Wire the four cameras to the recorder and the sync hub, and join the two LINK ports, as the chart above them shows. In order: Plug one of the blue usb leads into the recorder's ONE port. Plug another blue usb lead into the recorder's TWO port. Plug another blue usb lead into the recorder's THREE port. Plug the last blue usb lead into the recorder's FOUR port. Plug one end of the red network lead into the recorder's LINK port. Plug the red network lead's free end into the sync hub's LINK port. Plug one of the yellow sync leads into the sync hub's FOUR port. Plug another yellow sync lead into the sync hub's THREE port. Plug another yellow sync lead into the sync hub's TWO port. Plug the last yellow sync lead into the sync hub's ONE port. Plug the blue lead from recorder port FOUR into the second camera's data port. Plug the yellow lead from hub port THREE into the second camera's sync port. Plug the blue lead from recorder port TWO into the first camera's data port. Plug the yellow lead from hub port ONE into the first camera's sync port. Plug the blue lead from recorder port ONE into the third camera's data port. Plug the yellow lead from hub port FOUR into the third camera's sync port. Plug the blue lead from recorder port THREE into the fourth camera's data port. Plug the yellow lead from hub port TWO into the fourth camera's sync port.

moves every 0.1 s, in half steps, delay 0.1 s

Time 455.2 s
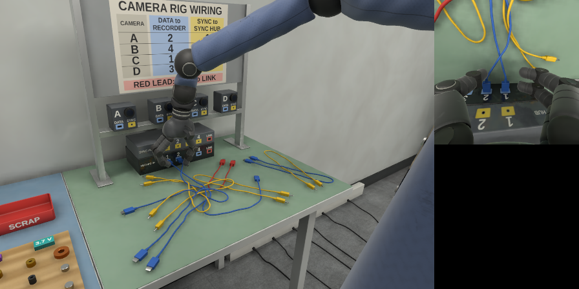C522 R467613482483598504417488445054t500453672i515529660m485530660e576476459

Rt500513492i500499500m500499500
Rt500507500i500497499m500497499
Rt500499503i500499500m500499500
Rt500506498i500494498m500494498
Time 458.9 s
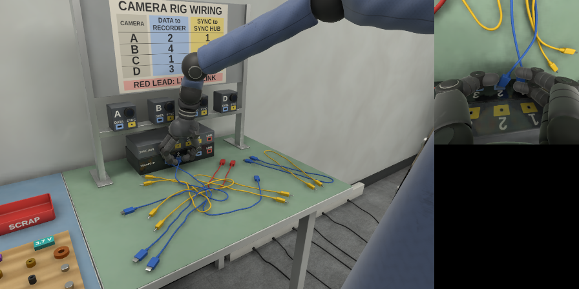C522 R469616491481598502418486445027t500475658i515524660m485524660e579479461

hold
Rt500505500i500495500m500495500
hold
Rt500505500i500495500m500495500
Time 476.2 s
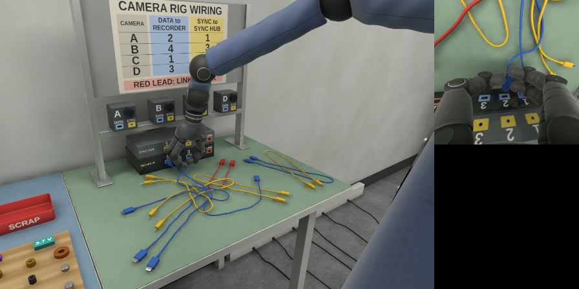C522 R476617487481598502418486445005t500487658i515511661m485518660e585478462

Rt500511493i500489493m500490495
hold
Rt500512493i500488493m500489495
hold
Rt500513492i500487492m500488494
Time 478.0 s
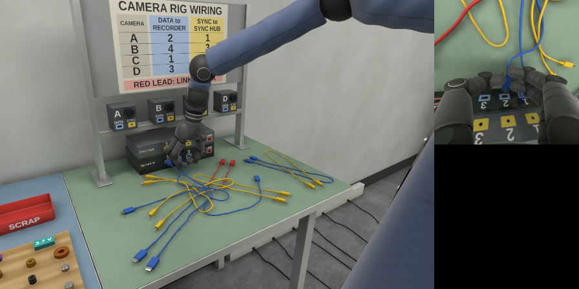C522 R476617487481598502418486445005t500487658i515511661m485518661e585478462

R529496498503516497500
R538500500507528494500
R537504501509540491500e494504499
R531512499508540488500
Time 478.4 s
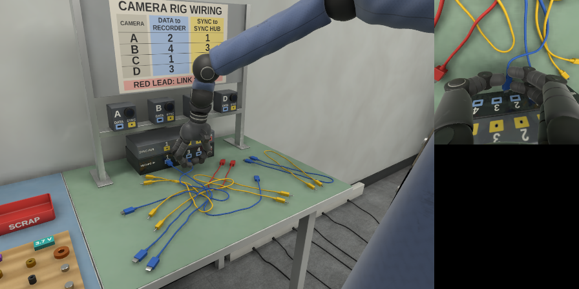C522 R482617487485599508410490459005t500487658i515511661m485518661e588478463

R525516498505534489500
R518522499503520493500
R511522501
R505514498
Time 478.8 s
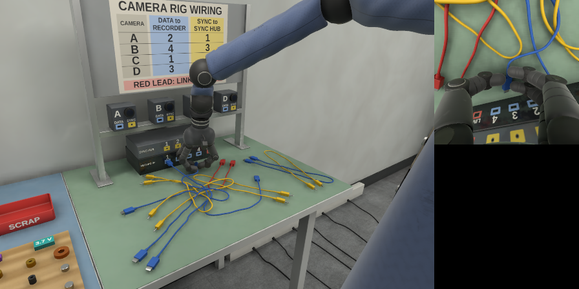C522 R487621488493599514403496478005t500487658i515511661m485518661e586480463

R502504496500500500500
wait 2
Rt500515491i500486492m500486493
Rt500511493i500490493m500489494
Rt500500498i500501497m500497497
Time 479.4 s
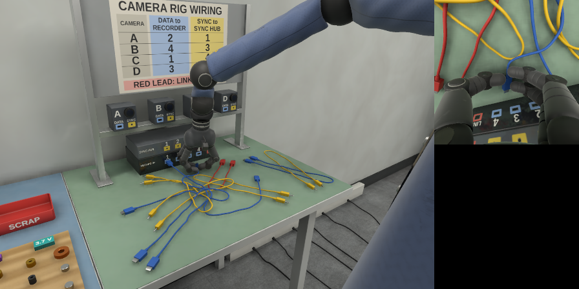C522 R487622488493599514403496478005t500487658i515511661m485518660e586481463

Rt500490501i500511499m500505499
Rt500487503i500513500m500507500
Rt500487503i500513501m500508502
Rt500494500m500504501
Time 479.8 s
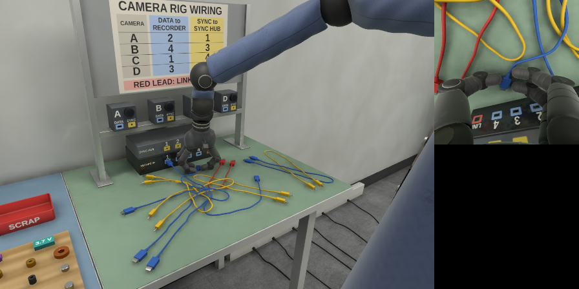C522 R488623488493599514403496478021t500478659i515520659m485522659e586481463

Rt500496500i500503500m500501500
hold
Rt500501500i500499500
Ri500499501
hold
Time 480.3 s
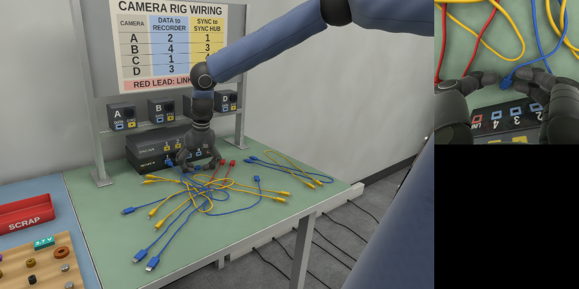C522 R488623488493599514403496478029t500473659i515525660m485524660e586481463

Rt500501500i500499501
hold
hold
hold
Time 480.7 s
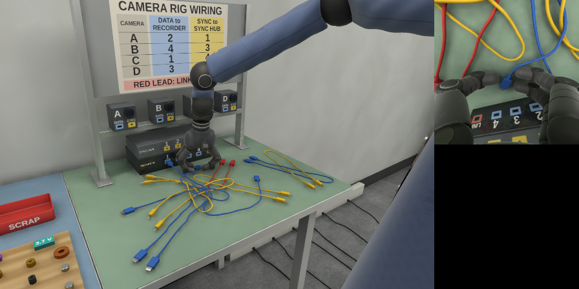C522 R487623488493599513403496478027t500474659i515524660m485524660e586481463

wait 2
R499498497500502500500i500499500m500499500
R496498498500514500500t500505500i500495500m500495500
R496498498501526498500i500495500
R496496498501532498500i500495500m500495500e480512495
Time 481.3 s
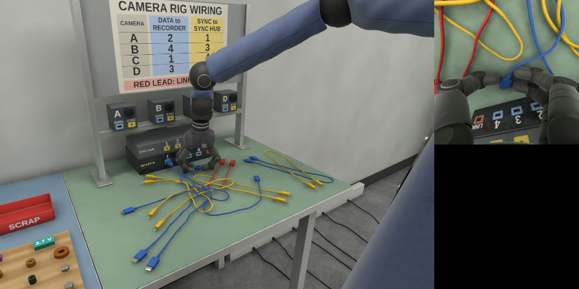C522 R487623488495599514401496488020t500478659i515520660m485521660e585483463

R496496500503532499500t500503500i500495500m500495500
R494496499502532501500t500503500i500495500m500495500
R496496500500530500500t500503500i500495500m500495500
R498498499500518500500t500504500i500495500m500495500
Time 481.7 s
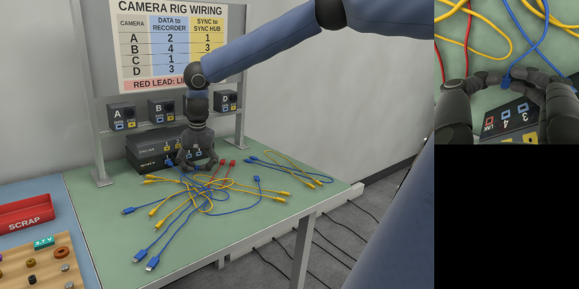C522 R486623489498599515401496512012t500481659i515515660m485516660e582485462

R499498497501506498500t500499500i500495500m500501500
Ri500495500
Ri500494500
Rt500500499i500494499
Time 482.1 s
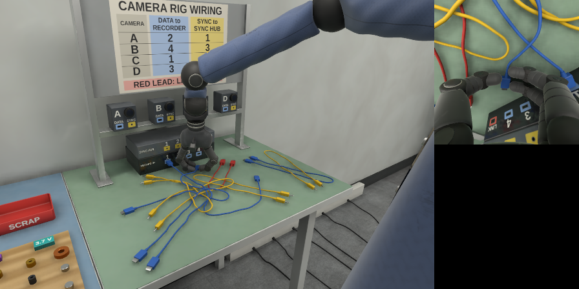C522 R486623489499599515401497514011t500479659i515510661m485517660e581485462

Ri500494500
Ri500494500
Rt500505498i500498498m500497499
Rt500512495i500494495m500492496
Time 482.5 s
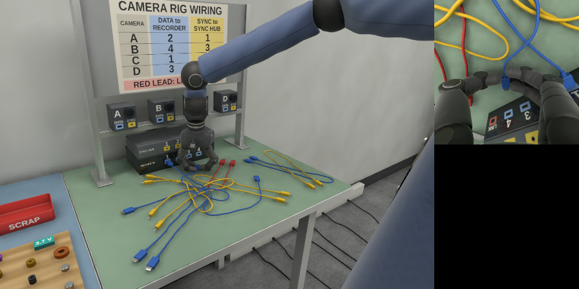C522 R486622489499599515401497514010t500479659i515506661m485517660e581485462

Rt500517491i500490492m500487493
R501494498t500518490i500488492m500486493
R501490498
R502480495i500487493m500487494
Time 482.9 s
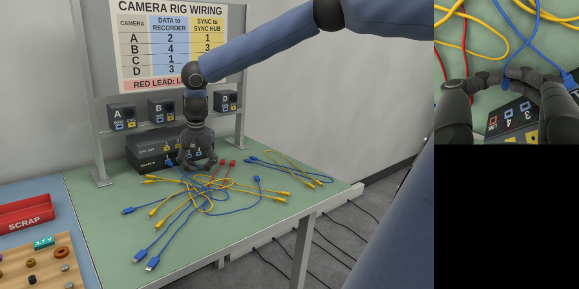C522 R486622489499599515401497514006t500482659i515506660m485516659e581485462

R504472491m500486494
R505464489t500517489e504482500
R505464489e503480499
R502476495
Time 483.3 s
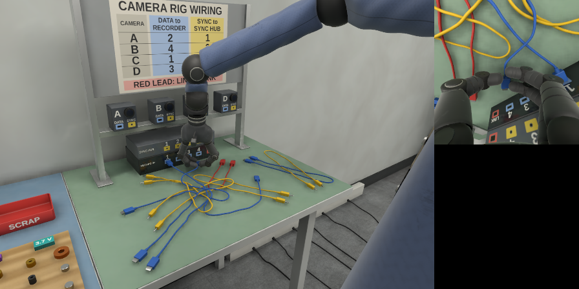C522 R487615487499599516401497514006t500482660i515506660m485515660e583480462

R500492496
R499498497
hold
hold
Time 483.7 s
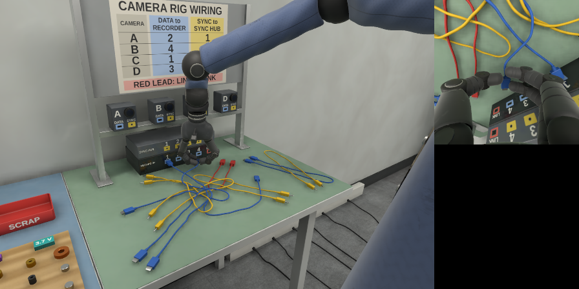C522 R487615487499599515401497514006t500482660i515506660m485515660e584479462

hold
R494494484500484504500
R487494472499466506500
R482498472498450508500e520496505
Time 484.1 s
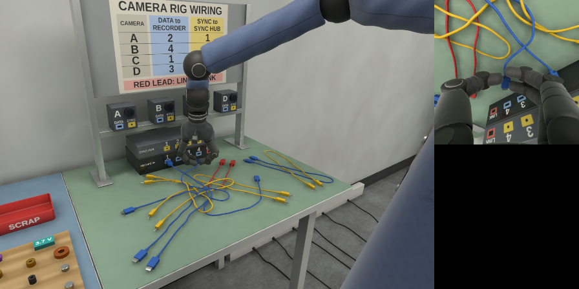C522 R486614484495599515400495502006t500482660i515506660m485515660e586479463

R476502476497438512500t500518489i500486492m500486493e522498506
R472504489496436514500e523504506
R471504502496442514500e515508505
R473504516496454509500
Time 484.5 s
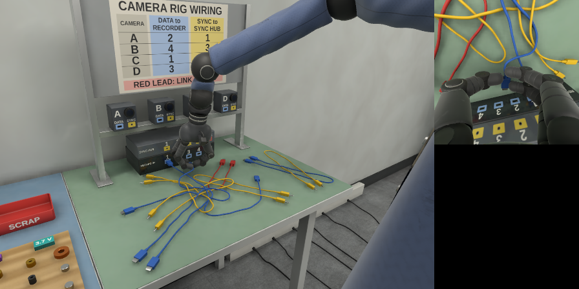C522 R480616482482598507410487459006t500482660i515505660m485515661e589478463

R477502520498468505500
R485500513498484504500
hold
hold
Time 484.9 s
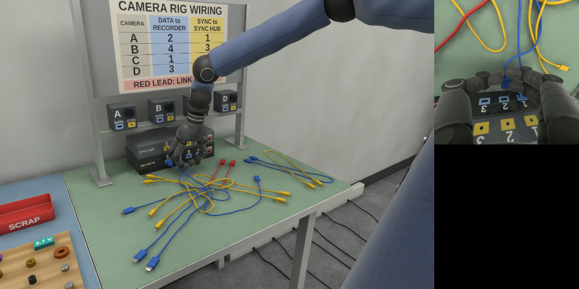C522 R476617485479598503417484446006t500482660i515505660m485515661e588478463

R501496498
hold
hold
hold
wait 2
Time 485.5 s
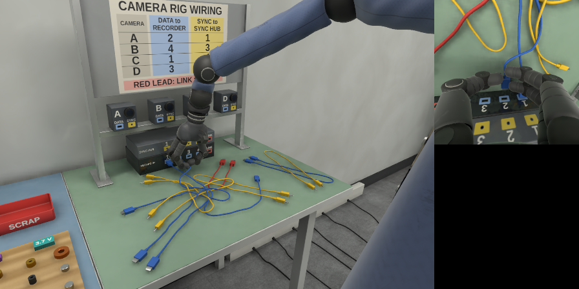C522 R476617485479598503417483447006t500482660i515505660m485515661e589479463

R495492506502498501500
R491490516504496500500
R489492519504496500500
R488494517
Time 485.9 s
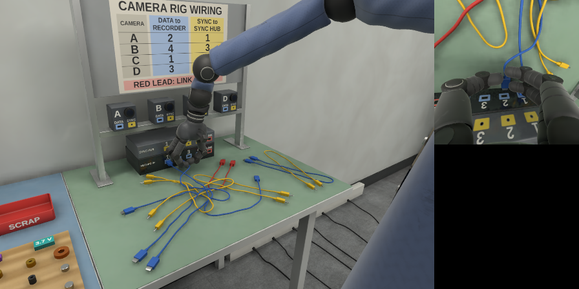C522 R475616487479598504418484445006t500482660i515505660m485515661e587478463

R490496513
R492498507
R495502506
R496502505
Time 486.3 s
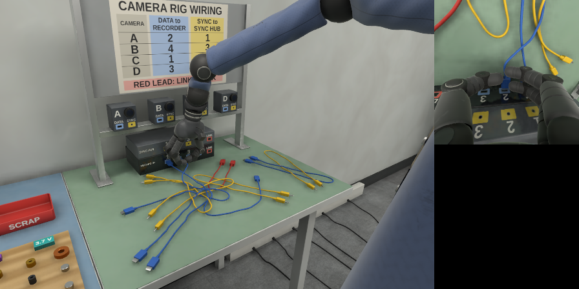C522 R473616490478598504418484444006t500482660i515505661m485515661e585479463

R494502504
R493502506
R493500506
R495498506
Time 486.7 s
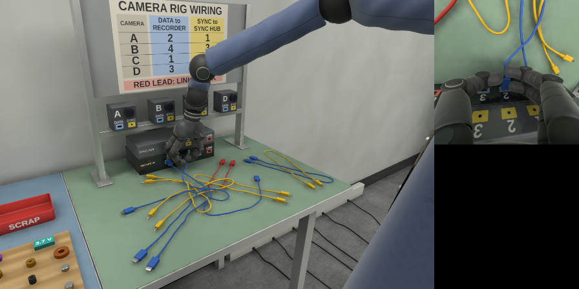C522 R473616491478598505418484444006t500482660i515506661m485515660e585480462

hold
hold
hold
hold
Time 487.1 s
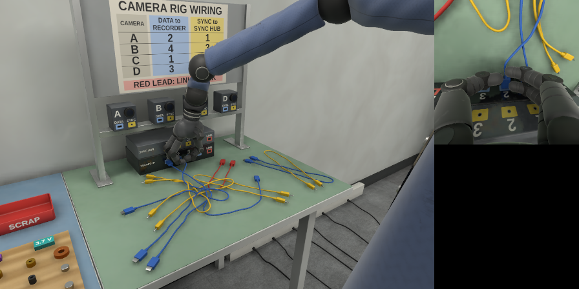C522 R472616492478598504418484444006t500482660i515506661m485515661e584480462

hold
R494498504
R492498507
R491498509
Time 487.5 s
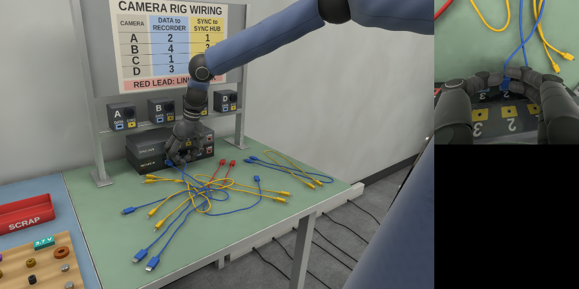C522 R472616492478598504418484444006t500482660i515505661m485515660e584480462

R490498513
hold
hold
R497498503
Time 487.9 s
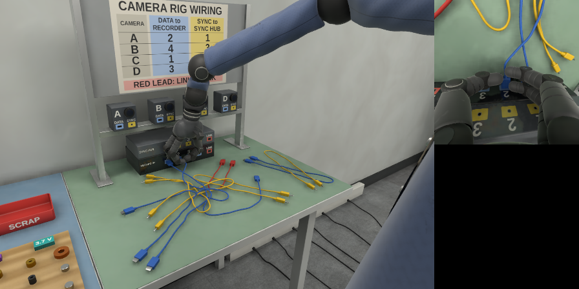C522 R472616492478598504419484444006t500482660i515505661m485515660e583480462

R502498496e498496499
R502498495e498498499
hold
hold
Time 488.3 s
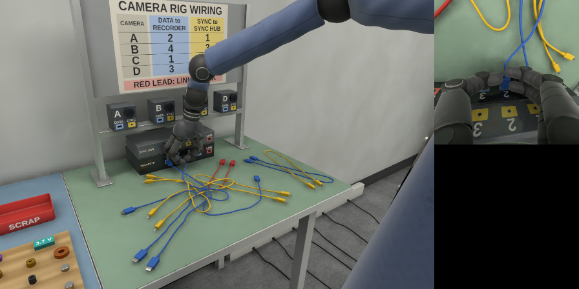C522 R472616492478597505418484444006t500482660i515505661m485515660e584479462

hold
Rt500517490i500489492m500487493
Rt500507494i500500496m500496496
Rt500496499i500514499m500505499
Rt500492501m500509500
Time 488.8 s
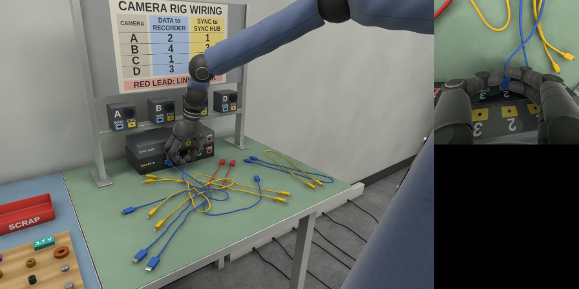C522 R472616492478597505418484444007t500482659i515508660m485516660e584479462

Rt500490502i500517500m500510501
Rt500494500i500510501m500506501
Rt500499498i500505500m500502500
Rt500501499
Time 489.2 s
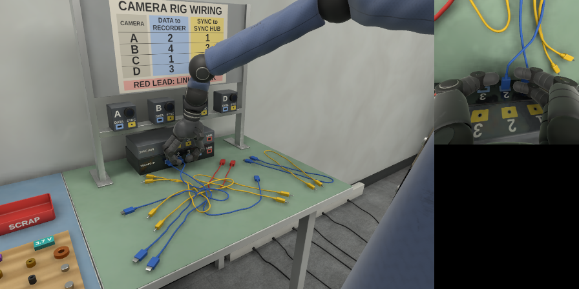C522 R472616492478598504418484444029t500473660i515525660m485525660e584479462

hold
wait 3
R508484486
R521470474
R541458468501498498500
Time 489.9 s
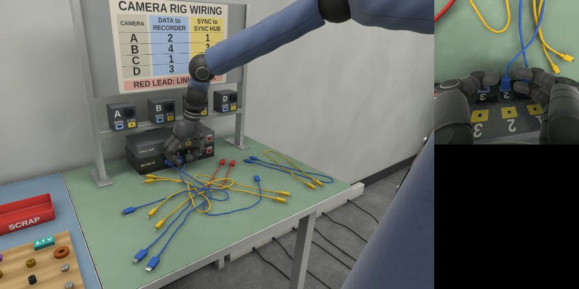C522 R474615490478598505418484444028t500474659i515524660m485525660e587477463

R562456469501496498500
R586460484502494496500e571462508
R606466504501492494500e581462506
R614476526501490494500e596494511
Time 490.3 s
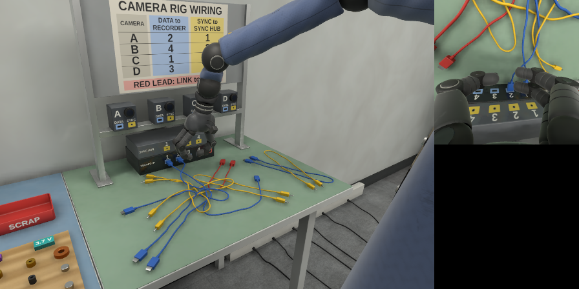C522 R489606486480598506420487441028t500475659i515524660m485525660e603468464

R614486539503488493500e598512512
R611490551503486493500e581506506
R605492559503486493500e575512504
R603498563503488493500e575526504
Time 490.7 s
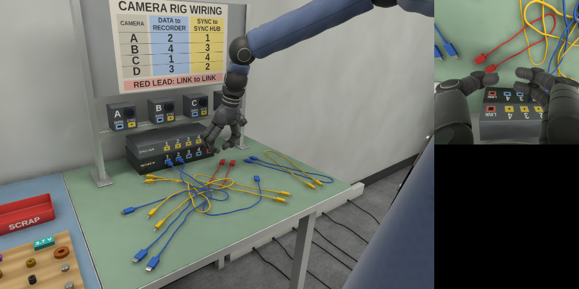C522 R513603496483598506426491434027t500475659i515524660m485525660e624469466

R599504563503490493500e565522501
R588506562504492495500
R574510554504494495500e546532501
R557516544e534538502
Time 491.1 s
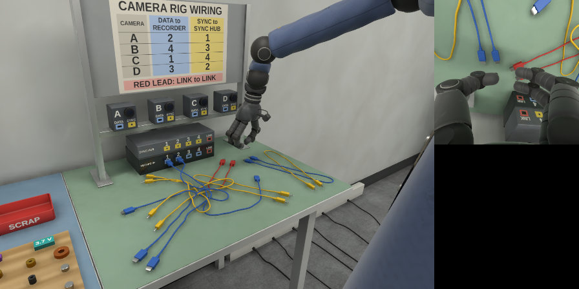C522 R534605509486599507430495428027t500475659i515524660m485525660e638473466

R540520532
R521512516
hold
R500496496
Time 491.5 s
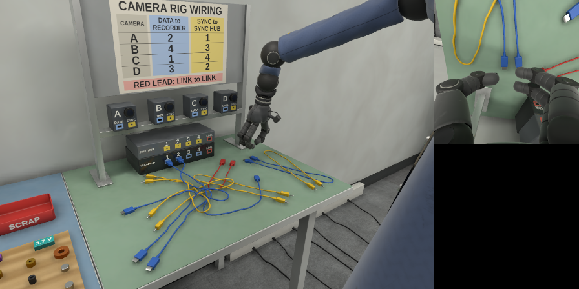C522 R541609516487599507431496428028t500475659i515524660m485525660e641477466

hold
hold
hold
R521512488500496500500
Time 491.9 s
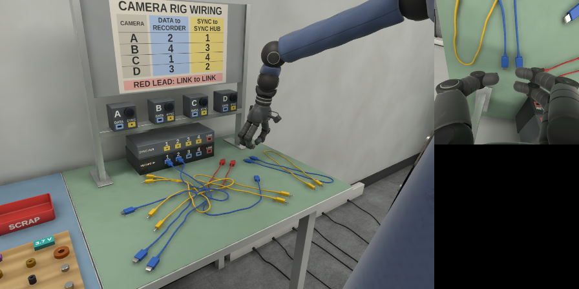C522 R541609515487599508431497428028t500475659i515524660m485525660e641476466

R543526478500492500500
R550542477500492500500
R540548479
R522546486
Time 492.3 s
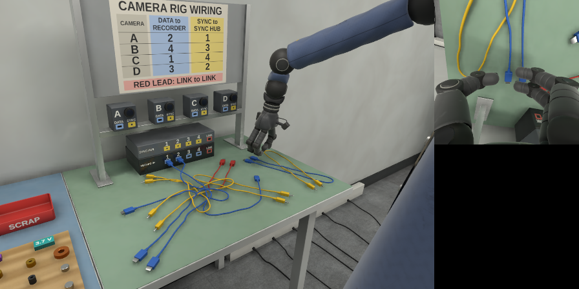C522 R550617511487599507434497425028t500475659i515524660m485525660e649481465

R508534493e497520503
R497518492
R492502490
R491496487
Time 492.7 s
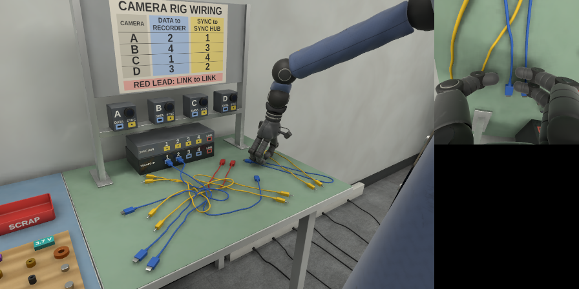C522 R550623510487599507434497425028t500475659i515524660m485525660e649483465

R490494489
R488496497
R487496505
R485496509
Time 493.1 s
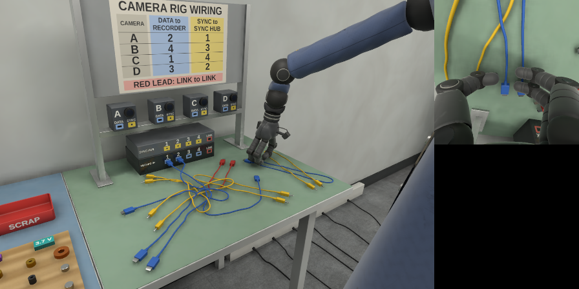C522 R548622509487599507434496425027t500475659i515524660m485525660e647483466

R484496510
R486496511
R488498508
R492500503
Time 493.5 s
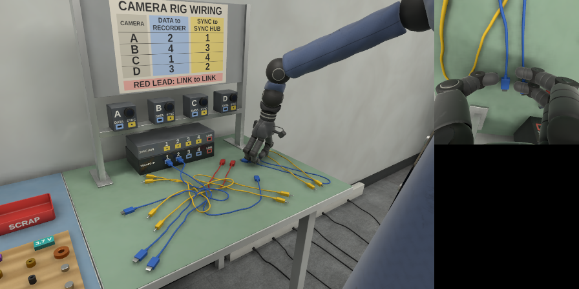C522 R545622512487599507434496425027t500475659i515524660m485524660e643484466

R497500501
hold
R499500497
hold
Ri500499501m500500501
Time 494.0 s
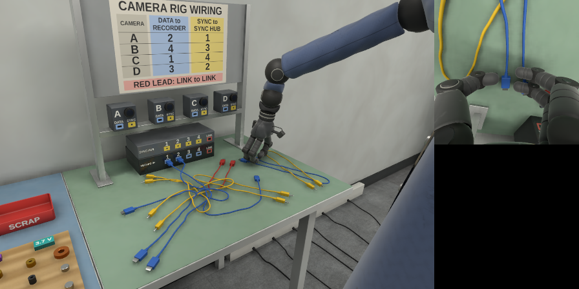C522 R545623512487599507434496425027t500475659i515524660m485523660e643484467

hold
hold
Rm500501501
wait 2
R500498500t500505500i500494500m500496501
R498496499
Ri500494499m500495500
Rt500503500i500494500m500494500
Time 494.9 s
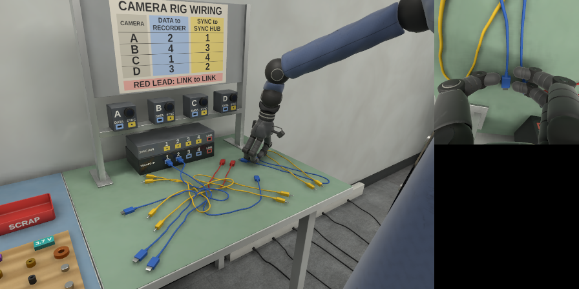C522 R545623513487599507434496425018t500479659i515519660m485520661e643484467

Rt500503500i500495500m500495500
Rt500504500i500495500m500495500
Rt500499500i500495500m500499500
Ri500495499
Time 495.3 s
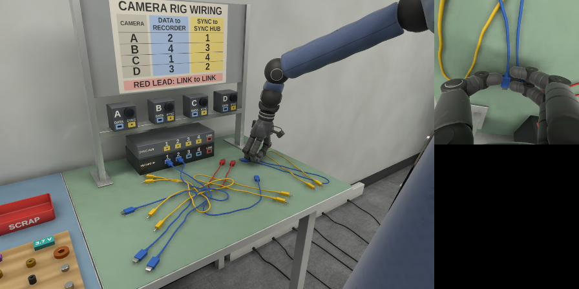C522 R545622513487599507434496425011t500481659i515514660m485515661e643484467

Ri500495500
Ri500495500
Ri500495500
Ri500495500
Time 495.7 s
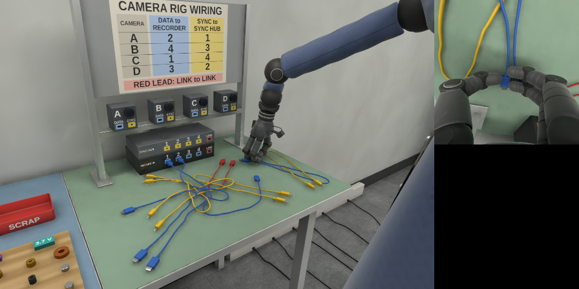C522 R545622513487599507434496425010t500479659i515509660m485515660e643484467

Rt500505498i500498499m500497499
Rt500512494i500493495m500492496
Rt500517491i500489492m500487493
Rt500517490i500487491m500486493
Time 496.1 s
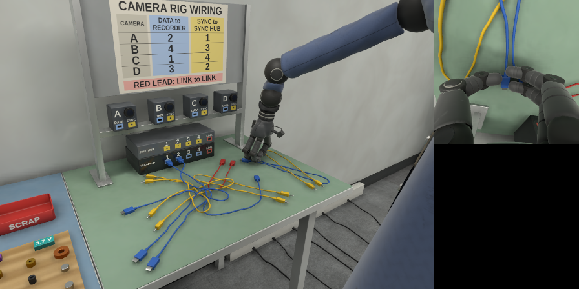C522 R545622513487599507434496425008t500481659i515508661m485514660e643484467

R501494498t500517490
R501490498i500486491
R498480499t500518490
R496470500
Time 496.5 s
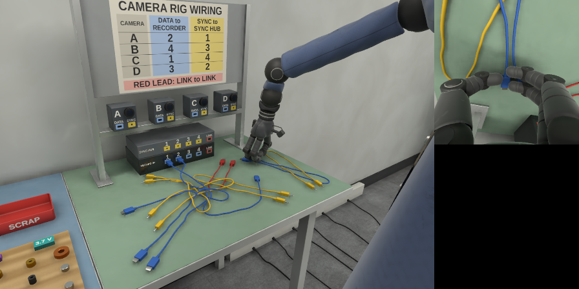C522 R545622513487599507434496425007t500482659i515508661m485514661e643483466

R496464500e496480498
R497464501e496482498
R497474501
hold
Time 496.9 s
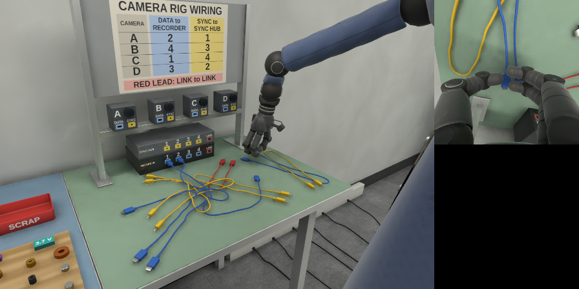C522 R544615513487599507434496425007t500482659i515508661m485515661e644479466

hold
hold
R483484484
R462472467500502500500
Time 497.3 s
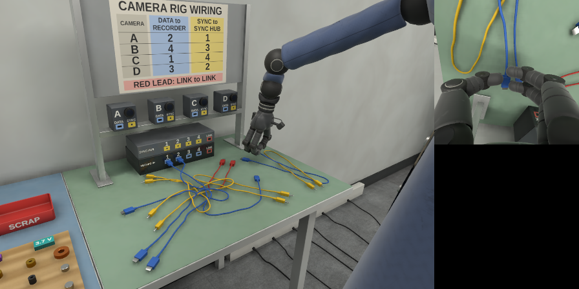C522 R544615513487599507434496425007t500482659i515508661m485515661e643479466

R440472453500506500500
R425482443497510501500e447500506
R412488438496514500500e433502507
R405494434496516500500e427506506
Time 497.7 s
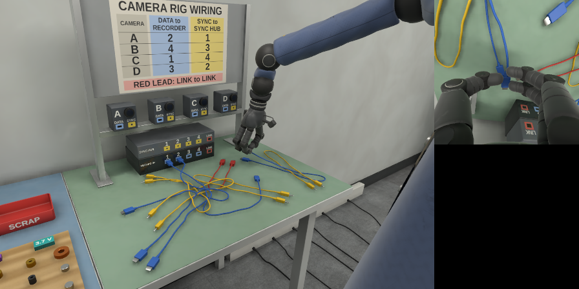C522 R530610503487599507430495429007t500482659i515508661m485515661e633477467

R403500438497516501500e421516505
R399500443497516503500e415518503
R397506451497514503500
R398510462497512503500
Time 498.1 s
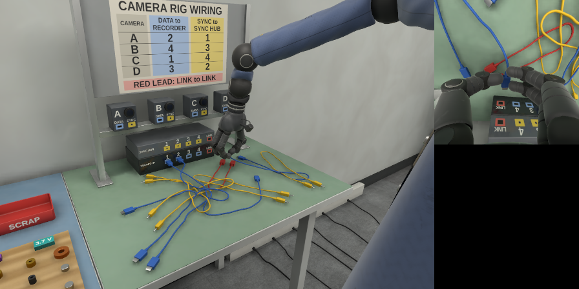C522 R509610491487599506422493438007t500482659i515508661m485515661e615480467

R410514481497510501500
R420516496499506502500e422526493
R440516512e433520492
R460512519
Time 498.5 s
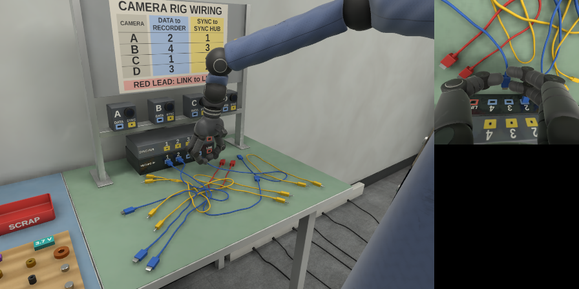C522 R490614489486599505418491443007t500482659i515508661m485515661e598485466

R483506514
R494498504
hold
R499496497
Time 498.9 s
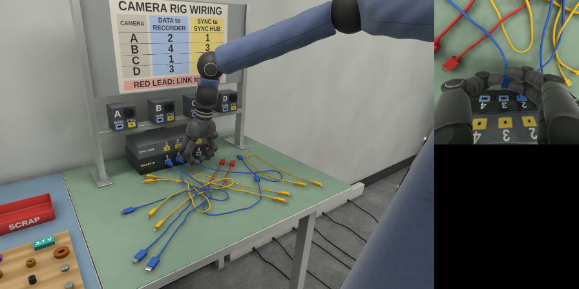C522 R486616491486599505419491443007t500482659i515508661m485515661e595486466

hold
R499498497500502500500
hold
hold
